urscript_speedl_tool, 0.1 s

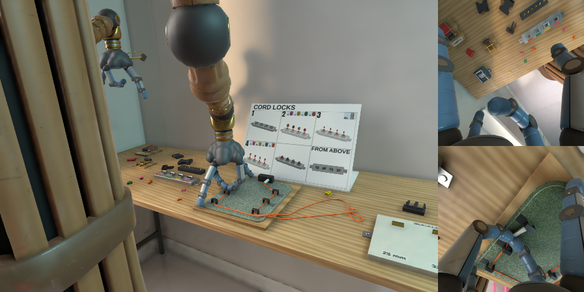R 1 402 868, 1 100 0, 74 0 -67, 0, tips 0 -8 163, 132 1 169, 0 8 164, -133 0 167. L -400 75 1119, 0 100 0, 93 0 -36, 195, tips 0 110 179, 144 0 159, 0 -110 179, 26 0 114. Base. Camera 419, -2 27 96, 100 8 0

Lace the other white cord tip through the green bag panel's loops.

speedl(in_tool([0.007, 0.002, 0.000, 0.00, 0.00, 0.00]), a=5) # right
rq_move(254) # right
set_thumb([0.000, 0.000, 0.000]) # right
set_index([0.000, 0.000, 0.000]) # right
set_middle([0.000, 0.000, 0.000]) # right
set_ring([0.000, 0.000, 0.000]) # right
speedl(in_tool([0.000, 0.000, 0.000, 0.00, 0.00, 0.00]), a=5) # left
rq_move(0) # left
set_thumb([0.000, 0.000, 0.000]) # left
set_index([0.000, 0.000, 0.000]) # left
set_middle([0.000, 0.000, 0.000]) # left
set_ring([0.000, 0.000, 0.000]) # left
set_base([0.000, 0.000, 0.00])
